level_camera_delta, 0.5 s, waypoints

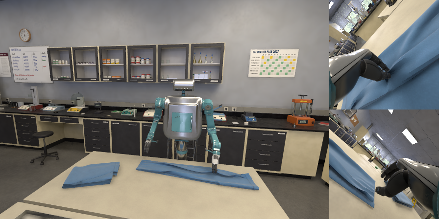R -168 685 1432, -12 76 -63, -13 -65 -75, 32, tips 15 23 124, 21 70 125, 4 70 125. L 427 741 1189, -1 100 -5, 25 5 97, 0, tips 15 -38 126, 20 -53 126, 2 -48 126. Base. Camera 778, 0 18 98, 100 -1 0

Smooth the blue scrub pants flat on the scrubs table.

R500500500500500500499t500500500i500500500m500500500 L504484522487498503500t504467485i499521490m503511494 B500500500
